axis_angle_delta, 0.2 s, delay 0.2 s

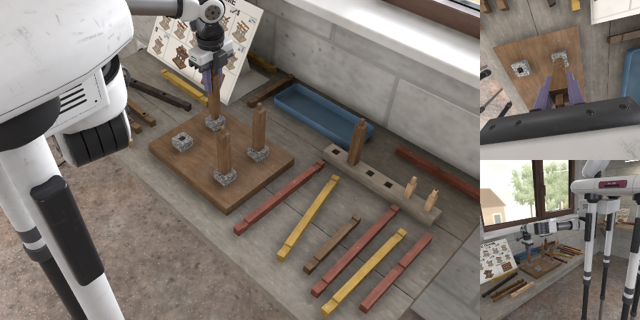R 681 232 175, 0 1 -100, 100 1 0, 23. Base. Camera 35 -552 925, 48 51 -72, 72 -69 -1

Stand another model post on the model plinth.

position: 0.0 0.0 -2.0; rotation: -0.99 0.12 -0.01 0.3; gripper: 0.0
base: 0.0 0.0 0.0
